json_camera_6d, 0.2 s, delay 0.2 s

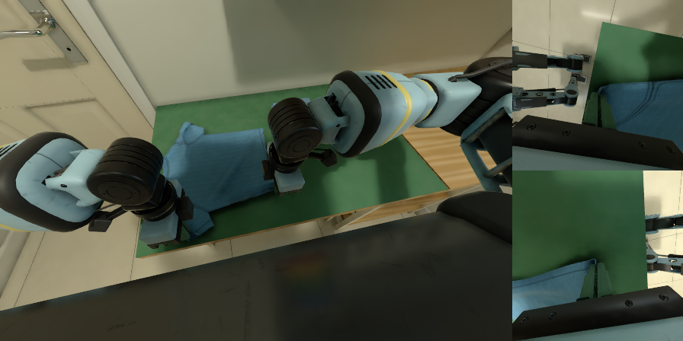R 58 42 447, 0 52 85, 20 84 -51, 3. L -162 141 386, 4 67 74, -19 -72 67, 3. Base. Camera 430, 0 -52 -85
{"right": {"position": [0.058, 0.042, 0.447], "rotation": [0.980, -0.169, 0.105, 0.199, 0.838, -0.508], "gripper": 0.003}, "left": {"position": [-0.162, 0.141, 0.386], "rotation": [-0.980, 0.171, -0.102, -0.194, -0.720, 0.667], "gripper": 0.003}, "base": [0.000, 0.000, 0.000]}

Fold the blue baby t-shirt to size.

{"right": {"position": [0.066, 0.058, 0.435], "rotation": [0.980, -0.169, 0.104, 0.198, 0.837, -0.510], "gripper": 0.004}, "left": {"position": [-0.160, 0.159, 0.375], "rotation": [-0.980, 0.171, -0.102, -0.191, -0.662, 0.725], "gripper": 0.004}, "base": [0.000, 0.000, 0.000]}
